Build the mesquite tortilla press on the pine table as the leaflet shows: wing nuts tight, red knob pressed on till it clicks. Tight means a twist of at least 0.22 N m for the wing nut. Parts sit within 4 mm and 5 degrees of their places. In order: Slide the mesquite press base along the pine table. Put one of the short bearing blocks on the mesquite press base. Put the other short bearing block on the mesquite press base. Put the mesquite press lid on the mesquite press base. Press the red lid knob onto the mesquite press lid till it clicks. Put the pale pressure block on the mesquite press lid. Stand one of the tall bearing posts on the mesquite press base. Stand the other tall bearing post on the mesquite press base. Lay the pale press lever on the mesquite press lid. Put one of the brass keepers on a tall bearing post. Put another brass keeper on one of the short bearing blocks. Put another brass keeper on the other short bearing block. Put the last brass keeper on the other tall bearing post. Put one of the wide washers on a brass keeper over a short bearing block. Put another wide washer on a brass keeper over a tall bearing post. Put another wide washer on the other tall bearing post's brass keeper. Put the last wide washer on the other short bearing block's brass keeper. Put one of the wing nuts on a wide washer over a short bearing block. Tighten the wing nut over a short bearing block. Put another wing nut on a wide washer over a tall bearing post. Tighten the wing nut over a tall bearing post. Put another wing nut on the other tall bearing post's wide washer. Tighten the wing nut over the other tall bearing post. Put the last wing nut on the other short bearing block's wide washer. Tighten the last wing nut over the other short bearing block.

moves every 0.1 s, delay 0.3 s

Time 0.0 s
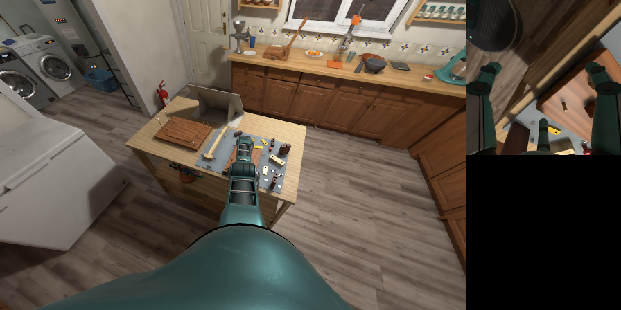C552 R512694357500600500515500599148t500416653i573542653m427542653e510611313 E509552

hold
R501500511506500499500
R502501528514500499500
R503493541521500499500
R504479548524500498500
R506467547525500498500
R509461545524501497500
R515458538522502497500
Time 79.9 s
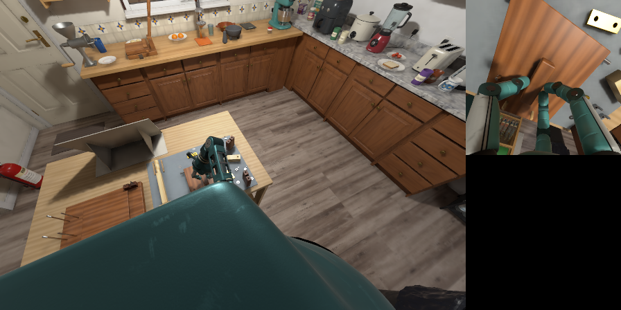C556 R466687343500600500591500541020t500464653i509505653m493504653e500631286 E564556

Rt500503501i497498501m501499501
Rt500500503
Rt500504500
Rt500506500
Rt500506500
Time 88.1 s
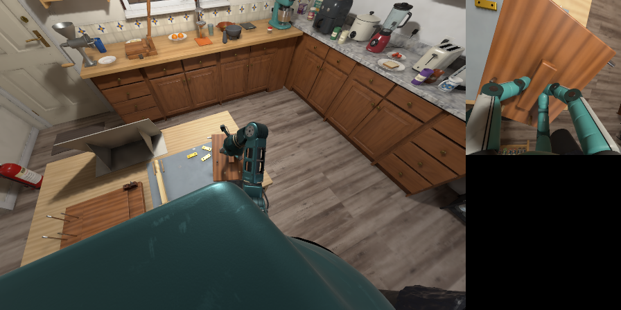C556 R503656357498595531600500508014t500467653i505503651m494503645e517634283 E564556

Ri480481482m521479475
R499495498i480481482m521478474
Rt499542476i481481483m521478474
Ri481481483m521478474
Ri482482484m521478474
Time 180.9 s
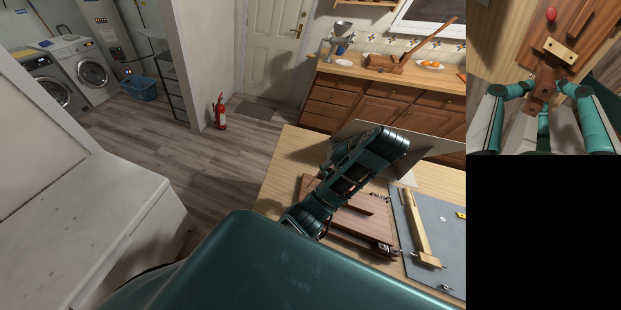C551 R591619325502600504459504409025t500476652i516509651m483510651e548611280 E436551

R501500504i499494499m500494499
R502501511500500501500i499494499m500494499
R503504515500500502500i499494499m500494499
R503509514500500502500i499494498m500494499
R501512509i499494498m500494499
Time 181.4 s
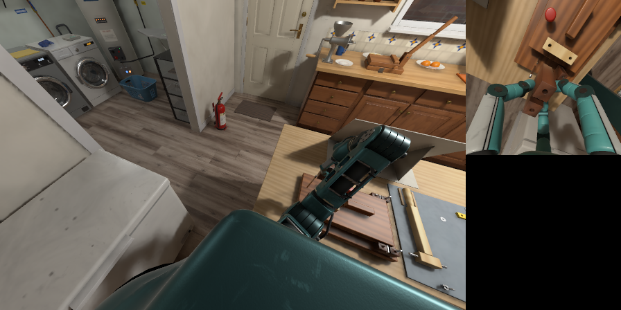C551 R592619326502600503459503409025t500476652i516509651m483510651e548611280 E436551

R500510504i499494498m500494499
R500508501i499494499m500494499
R500506499i499494499m500494499
R500505499i499494499m500494499
R500502500i499494498m500494499
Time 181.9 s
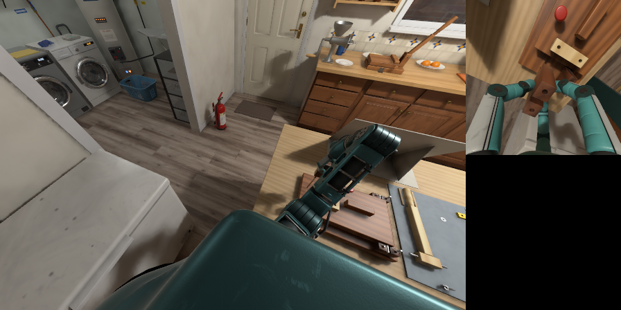C551 R593624331499600503459502409025t500476652i516509651m483510651e547610281 E436551

Ri499494498m500494499
Ri499494498m500494499
Ri499494499m500494499
R500506500i499494499m500494499
R500517500i499494499m500494499
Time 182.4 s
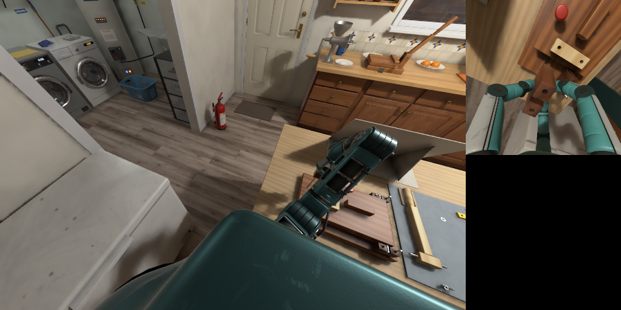C551 R593626331499600503459502409025t500476652i516509651m483510651e547611281 E436551

R500526500i499494498m500494499
R500529500i499494498m500494499
R500529500i499494498m500494499
R499529500i499494499m500494499
R500529500i499494499m500494499
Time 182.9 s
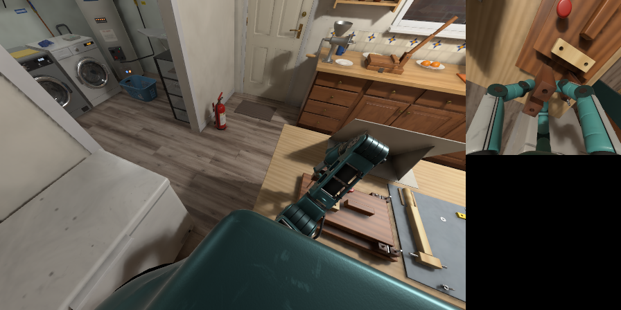C551 R593633331499600503459502409025t500476652i516509651m483510651e545614279 E436551

R500529500i499494499m500494499
R500525500t500511496i499494499m500494499
R500518500i499494498m500494499
R500510500t500510496i499494498m500494499
Ri499494498m500494499
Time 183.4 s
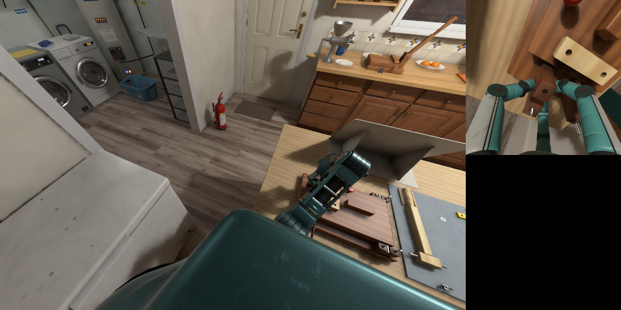C551 R593649331499600503459502409025t500476652i516509651m483510651e541621276 E436551

Ri499494499m500494499
Ri499494499m500494499
Ri499494499m500494499
Rt500505498i500497499m500497499
Rt500499500i500500499m501500500
Ri501501500m499501500
Rt500499500i502501500m498501500
Rt500499499i502501500m497502500
Rt500498499i503502500m497502500
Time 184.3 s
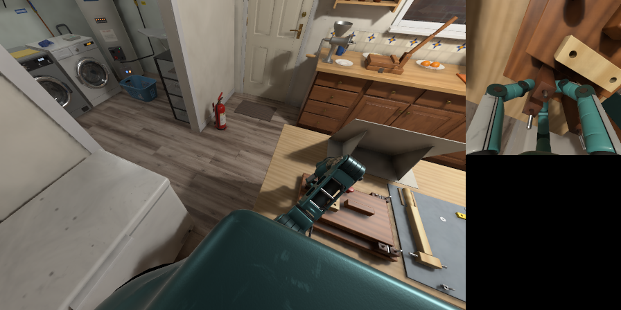C551 R593652331499600503459502409027t500474652i517510650m483510651e540623275 E436551

Rt500494500i508505501m493504501
Rt500496501i510506502m493504502
Ri507504502
R500500500i503502501
hold
hold
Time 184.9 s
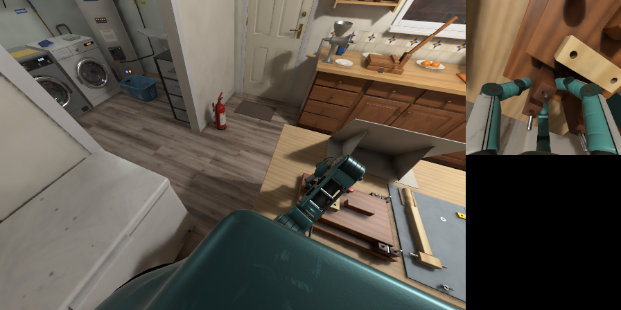C551 R593652331499600503459502409044t500469652i526515652m475515652e540623275 E436551

R500496500
R500489500
R500478500
R500468500
R500461500
R500457500
R500465500
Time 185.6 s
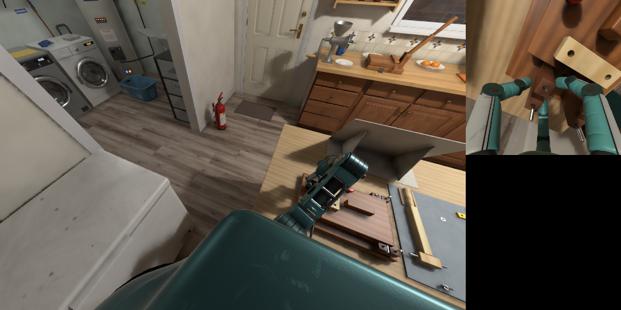C551 R593648331500600503459502409046t500469652i527516652m473515653e541621276 E436551

R500482500500500501500
hold
hold
hold
B499500500
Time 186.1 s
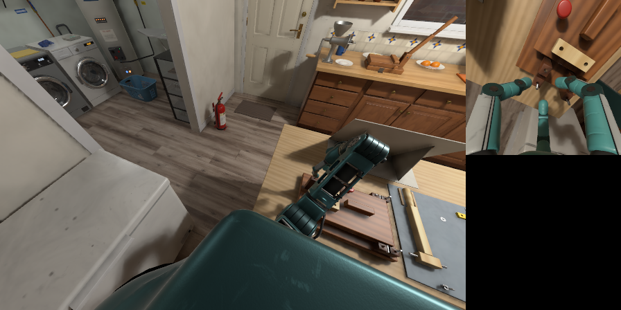C551 R593631331499600503459503409046t500469652i527516652m473515653e545614280 E436551

B495500500
B488500501
B482500501
B475500501
B470500502
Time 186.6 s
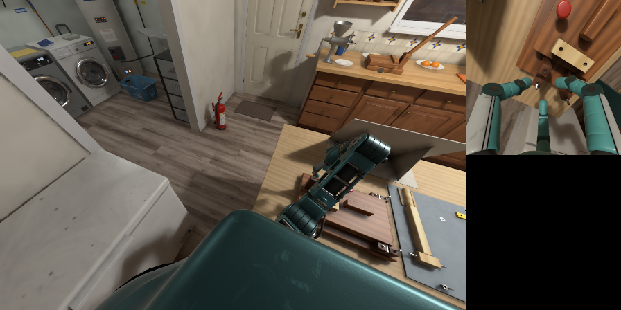C551 R593631331499600503459502409046t500469652i527516652m473515653e546613280 E436551

B463500502
B458500503
B453500503
R501500499 B448500503
B443500503
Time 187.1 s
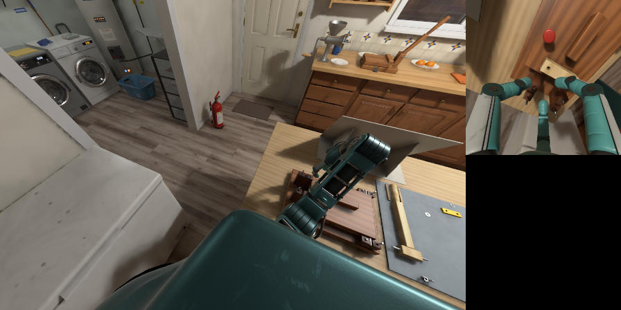C551 R593631331499600503459502409046t500469652i527516652m473515653e544613280 E436551

B439500503
B435500504
B433500504
B430500504
B427499504
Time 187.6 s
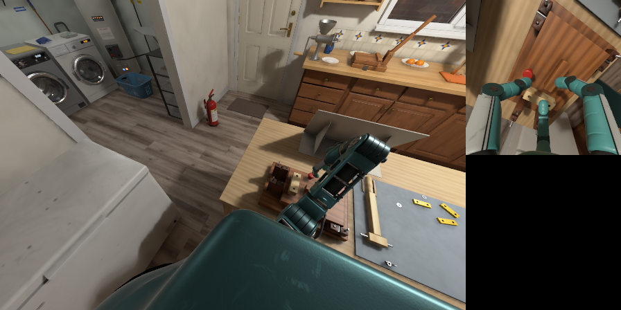C551 R593631331499600503459502409046t500469652i527516652m473515653e543613281 E436551

B424499505
B423500503
B422500502
B423500504
B423499505
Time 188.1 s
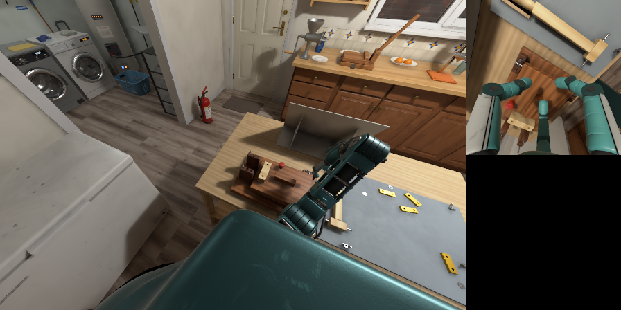C551 R593631331499600503459502409046t500469652i527516652m473515653e542613281 E436551

B423499504
B425500503
B426500502
B429500504
B432500505
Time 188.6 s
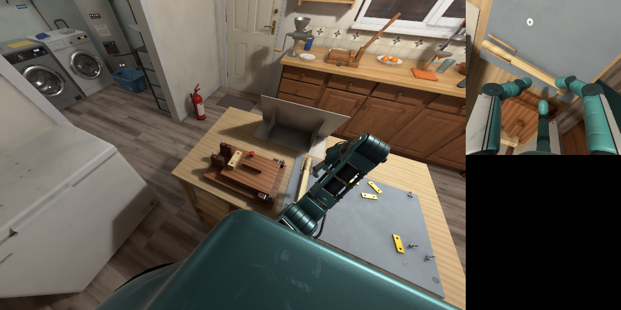C551 R593631331499600503459502409046t500469652i527516652m473515653e542613281 E436551

B435500504
B439500504
B443500503
B447500503
B452500503
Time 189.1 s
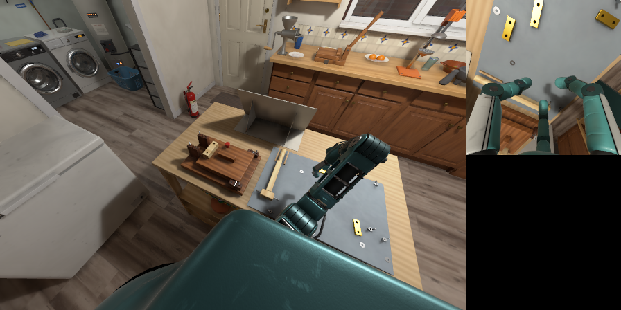C551 R593631331499600503459502409046t500469652i527516652m473515653e542613281 E436551

B458500503
B463500502
B469500501
B475500501
B481500501
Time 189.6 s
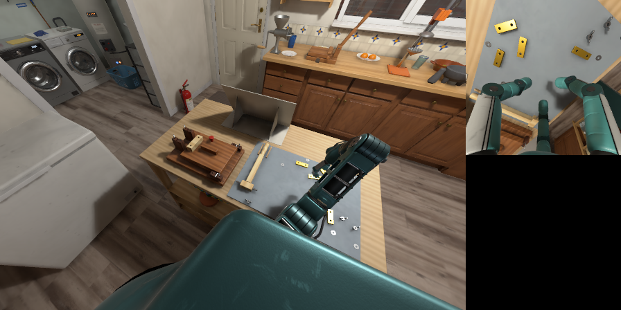C551 R593631331499600503459502409046t500469652i527516652m473515653e543614281 E436551

B487500501
hold
hold
hold
hold
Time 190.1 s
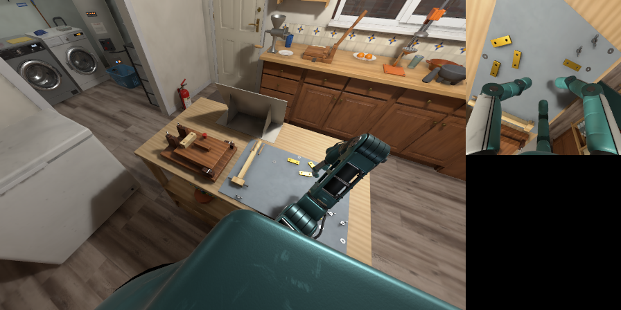C551 R593631331499600503459502409046t500469652i527516652m473515653e545614280 E436551

hold
hold
hold
hold
R488500511500492500500t500499500i501500500m498501500
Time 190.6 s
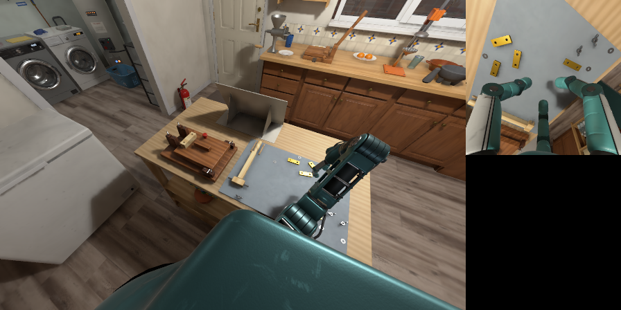C551 R593631331499600503459502409046t500469652i527516652m473515653e545613280 E436551

R476500522500484499500t500496500i503502500m496502500
R465501531500477499500
R458502535500472499500
R454503535500470499500
R452503533500470499500
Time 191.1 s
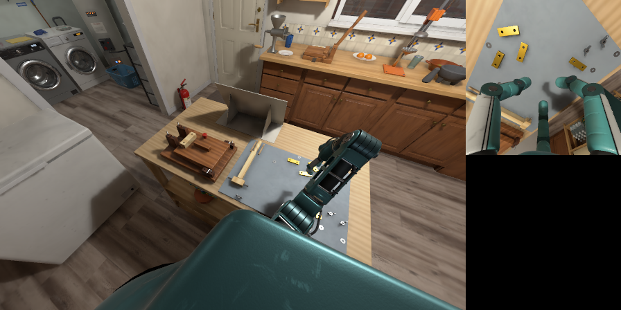C551 R587631337499600503472503404050t500466652i529517652m471517653e544613282 E436551

R452504530500470500500
R452505528499469500500
R451507526499469500500
R450508524500470500500
R450510521500470500500
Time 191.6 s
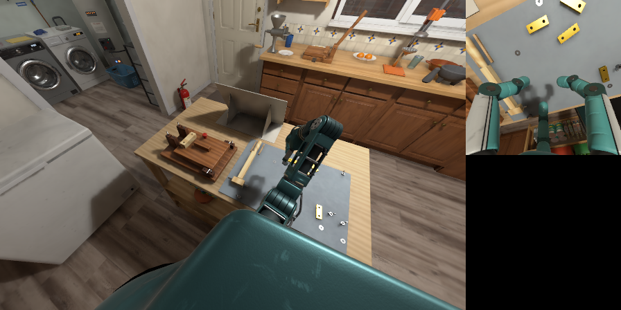C551 R562633353500600502526502403053t500465652i530517652m470517653e535613291 E436551

R450512518500470500500
R450517516500470500500
R453522514500471500500
R464526510499478501500
R476527506499485501500
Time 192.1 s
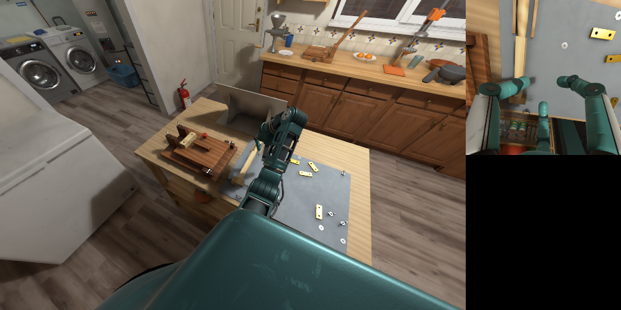C551 R537638365500600501573500431054t500465652i530517652m470517653e524611299 E436551

R489518502
R497507500501498500500
hold
hold
R500516500
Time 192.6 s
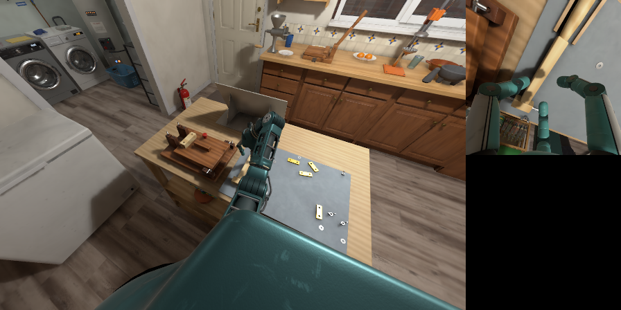C551 R523650368500600499589500455054t500465652i530517652m470517653e516612302 E436551

R501532500
R501538500
R501533500
R501524500500500500500
R500514500
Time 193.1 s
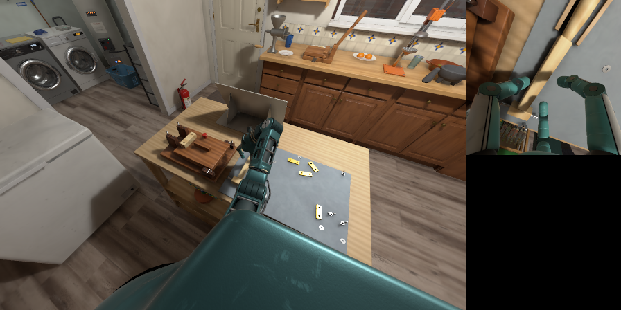C551 R523658368500600500590500455054t500465652i530518652m470518653e516614301 E436551

R500506500
hold
hold
hold
Rt500505500i496498500m505497500
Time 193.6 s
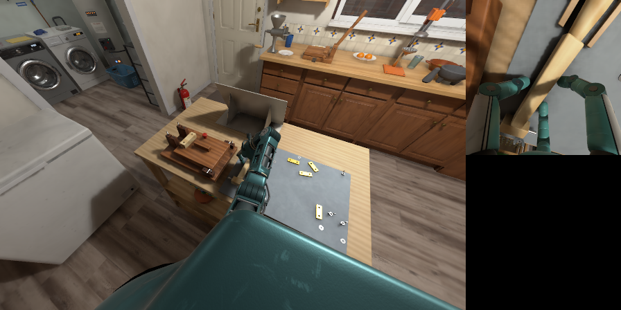C551 R523667368500600500589500455054t500465652i530518652m470518653e516616299 E436551

hold
Rt500505500i496498500
Rt500505500i496498500m505497500
Rt500505500i496498500m505497500
Rt500505500i496498500
Rt500500499i496498500m505497500
Rt500499500i496498500m500500499
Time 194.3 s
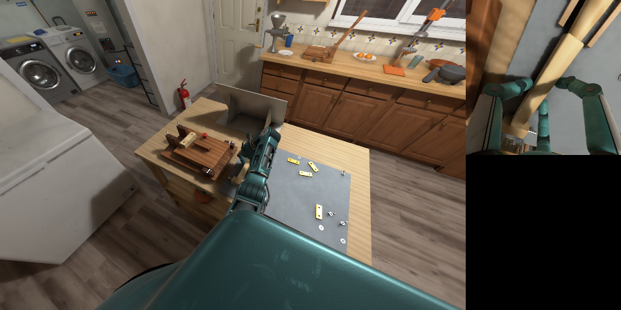C551 R523667368500600500589500455042t500471652i526515652m475514653e516616299 E436551

Ri495497500
Ri495497500
Ri495497500
Ri494497499
Rt500502499i498499499
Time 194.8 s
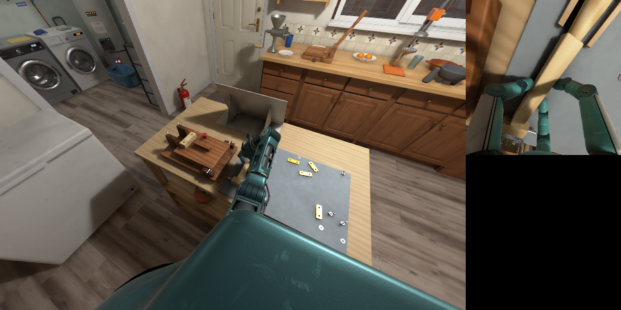C551 R523667368500600500589500455036t500471653i521512653m478513652e516616299 E436551

Rt500506498i494497497m504498499
Rt500510497i490494495m509495497
Rt500512496i487492493m512493495
Rm509495496
Ri490494495m506497498
R500498500m504497498
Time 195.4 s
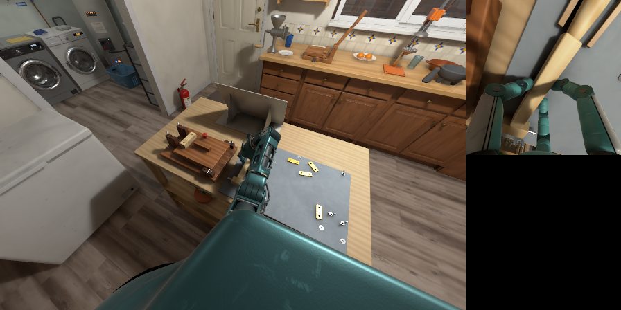C551 R523667368500600500589500455031t500472653i518510653m480511651e516616299 E436551

R500494500i492494496
R500486500i492494496m504497498
R500477500i492494496m503497498
R500470500i493493496m503496498
R500467500i493493496m503496498
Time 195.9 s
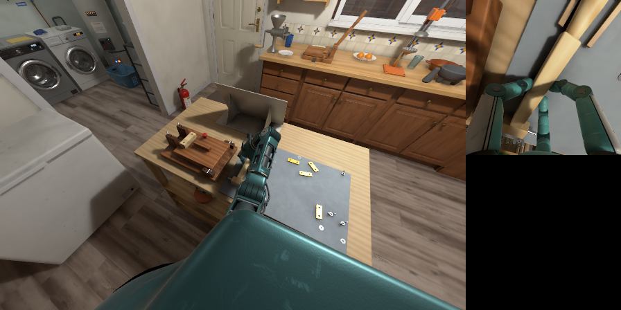C551 R523666368500600500589500455027t500472653i515509651m483510650e516616299 E436551

R500473500i493493496m503496498
R500486499i494493496m503496498
Ri494492496m503495498
R500499500i494492496m502495498
Ri494492496m502495498
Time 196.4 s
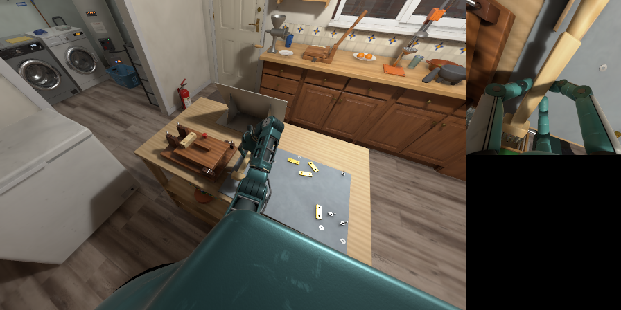C551 R523653368500600500589500455027t500472653i515509651m483510650e516613301 E436551

R502490502502500500500i495492496m502495498
R507473504505501498500i495492496m502495498
R518458504509503495500t500513495i495491496m502495498
R531453501513505493500i495491497m501495499
R540455494515507492500i496491497m501495499
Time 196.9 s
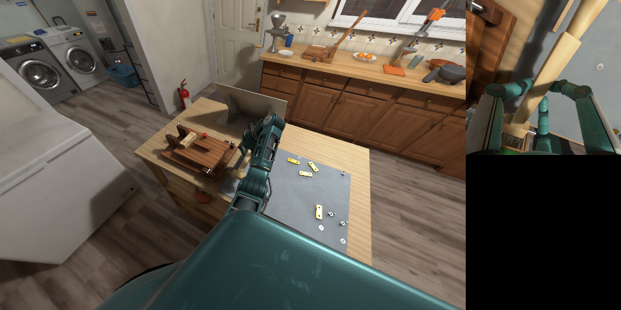C551 R524650369500600501589501455027t500472653i515509651m483510650e517612301 E436551

R545458485515508492500i496491497m501495499
R546463478514509492500i496491497m501494499
R546465474515510492500i496491497m501494499
R544468471516511493500i496491497m501494498
R542469466517511494500i496491497m501494498
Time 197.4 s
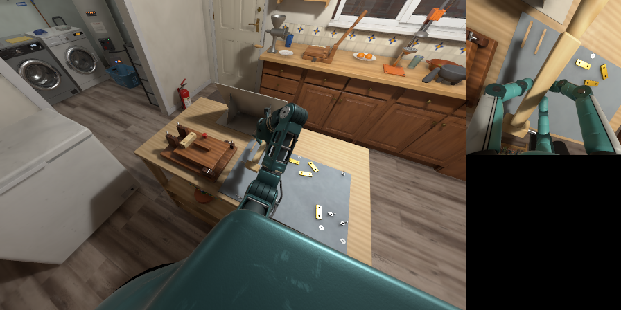C551 R542627367514596525584501446027t500472653i515509651m483510650e523612298 E436551

R534474465514510496500i496491497m500494498
R521484466508508499500i496491497m500494499
R509493475503505502500i496491497m500494499
R502497488i496492497m500493499
R500499498500501501500i496492497m500493499
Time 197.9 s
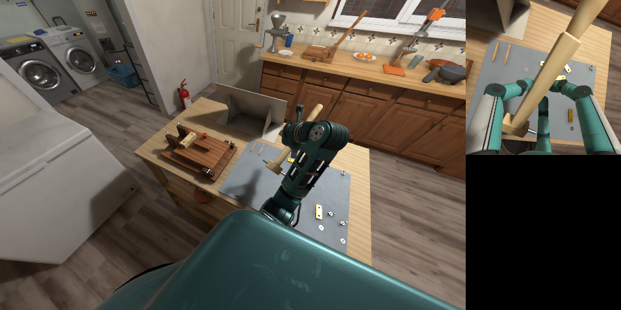C551 R563611351530584545573510433027t500472653i515509652m483510650e534618286 E436551

Ri496492497m500493499
R500500500i496492497m500493499
Ri496492497m500493499 B502500500
Ri496492497m500493499 B506500500
Ri496492497m500493498 B513500499
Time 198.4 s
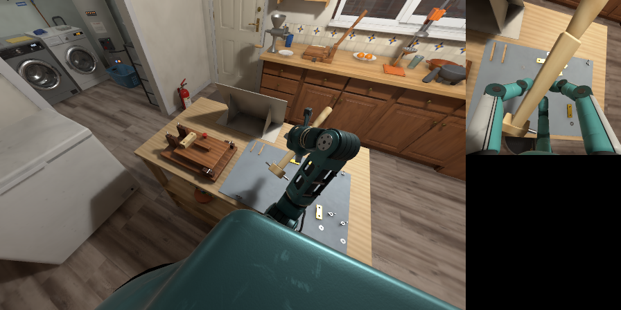C551 R565611347530584545571512430027t500472653i515509652m483510650e536620282 E436551

Ri496492497m500493498 B520500499
R497499501500500499500i496492497m500493498 B528500498
R497499501i496492497m500493499 B534500498
Ri496492497m499493499 B541500498
Ri496492497m499493499 B546500497
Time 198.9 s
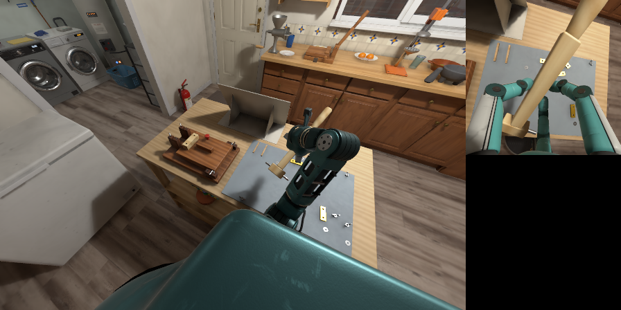C551 R565611347530584545571513430027t500472653i515509652m483510650e536620282 E436551

Ri496492497m500493499 B552500497
Ri496492497m500493499 B557500496
Ri496492497m500493499 B562500497
Ri496492497m500493499 B566500496
Ri496492497m500493499 B570500496
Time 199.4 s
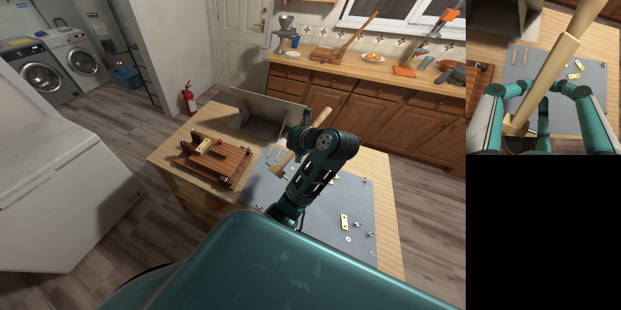C551 R565611347530584545571512430027t500472653i515509652m483510650e538620281 E436551

Ri496492497m500493498 B572500496
Ri496492497m500493498 B574500496
Ri496492497m500493498 B576499496
Ri496492497m499493499 B577499495
Ri496492497m499493499 B577500497
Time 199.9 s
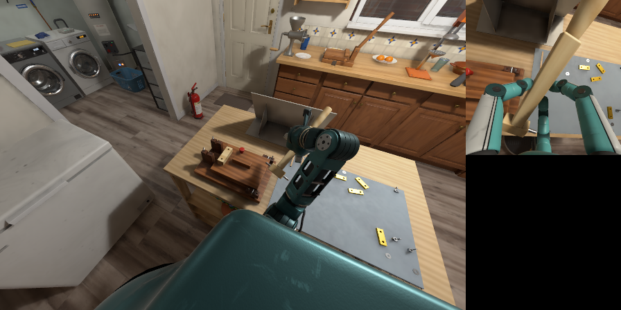C551 R565611347530584545571512430027t500472653i515509652m483510650e539620281 E436551

Ri496492497m500493499 B576500498
Ri496492497m500493499 B574500497
Ri496492497m500493499 B572499495
Ri496492497m500493499 B569500496
Ri496492497m500493499 B567500497
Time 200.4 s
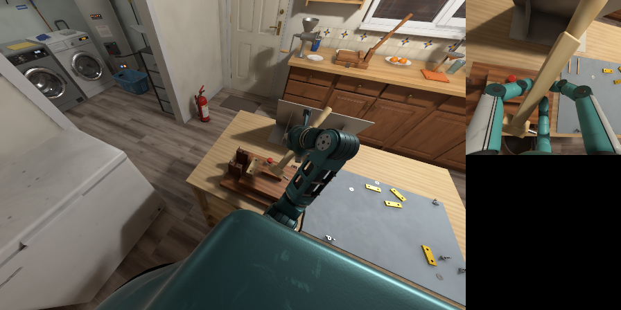C551 R565611347530584545571512430027t500472653i515509652m483510650e539620281 E436551

Ri496492497m500493499 B562500498
Ri496492497m500493498 B558500496
Ri496492497m500493498 B553500497
Ri496492497m500493498 B547500497
Ri496492497m499493499 B541500498
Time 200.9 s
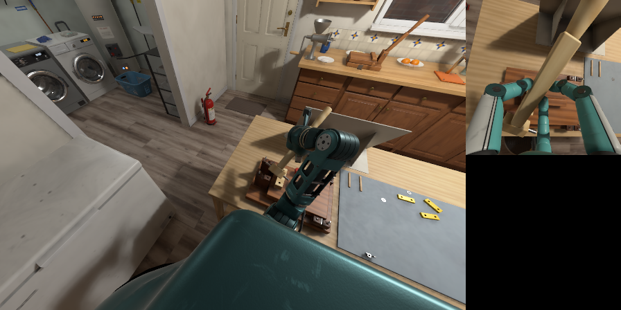C551 R565611347530584545571512430027t500472653i515509652m483510651e539620281 E436551

Ri496492497m499493499 B535500498
Ri496492497m499493499 B528500498
Ri496492497m500493499 B521500499
Ri496492497m500493499 B514500500
Ri496492497m500493499 B507500500
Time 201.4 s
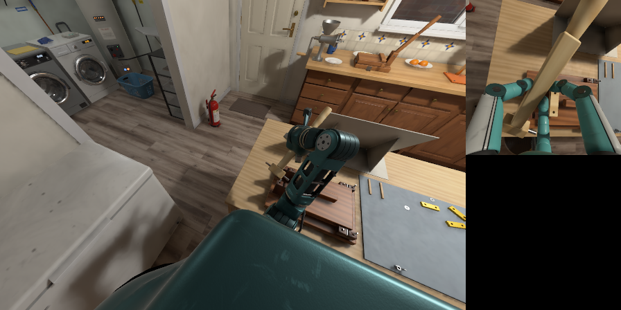C551 R565611347531584545571512430027t500472653i515509652m483510650e537620282 E436551

Ri496492497m500493499
Ri496492497m500493499
Ri496492497m500493499
Ri496492497m500493498
Ri496492497m500493498
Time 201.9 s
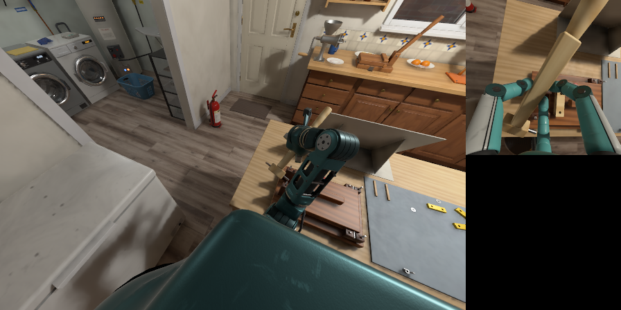C551 R565611347530584545571512430027t500472653i515509652m483510650e536620282 E436551

Ri496492497m500493498
Ri496492497m499493499
Ri496492497m499493499
Ri496492497m499493499
Ri496492497m500493499
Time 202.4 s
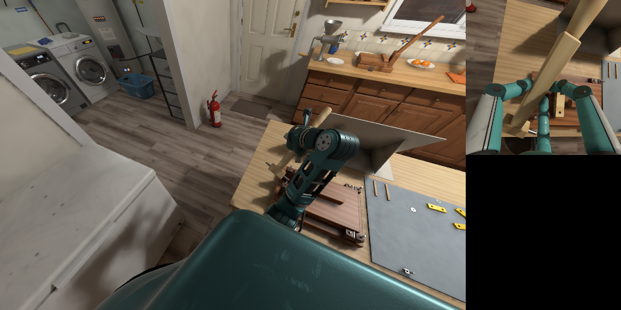C551 R565611347530584545571512430027t500472653i515509652m483510650e536620282 E436551

R501500499500502501500i496492497m500493499
R506501497500507506500i496492497m500493499
R512503494499513511500i496492497m500493499
R518504491498519514500i496492497m500493499
R521506489497523516500i496492497m500493499
R523508486497524517500i496492497m500493498
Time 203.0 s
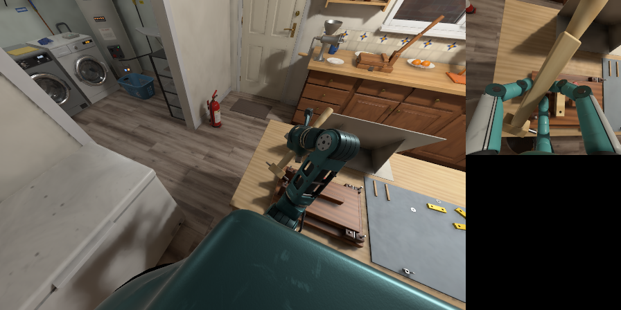C551 R566611346529585544567514428027t500472653i515509652m483510650e536620282 E436551

R524510484497525516500i496492497m500493498
R525511482496526514500i496492497m500493498
R525512480495526513500i496492497m499493499
R525514478494526513500i496492497m499493499
R525517476493527512500i496492497m499493499
